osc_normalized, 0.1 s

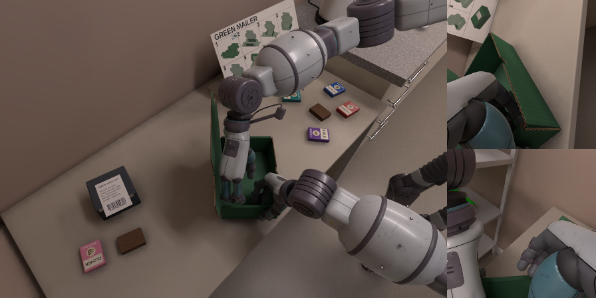R 811 147 939, -24 5 -97, 45 89 -7, 56, tips 21 20 153, 30 96 155, 6 96 155. L 756 169 843, 39 20 -90, -10 98 17, 31, tips 22 -33 153, 29 -85 154, 6 -82 154. Base. Camera 870 528 1628, 0 -59 -81, -100 0 0

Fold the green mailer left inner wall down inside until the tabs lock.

[0.000, 0.000, 0.000, 0.000, 0.000, 0.000, 0.06, 0.000, 0.000, 0.000, 0.000, 0.000, 0.000, 0.000, 0.000, 0.000, -0.002, 0.008, 0.002, -0.026, 0.006, 0.000, 0.67, 0.000, 0.000, 0.000, 0.000, 0.000, 0.000, 0.000, 0.000, 0.000, 0.000, 0.000, 0.000]
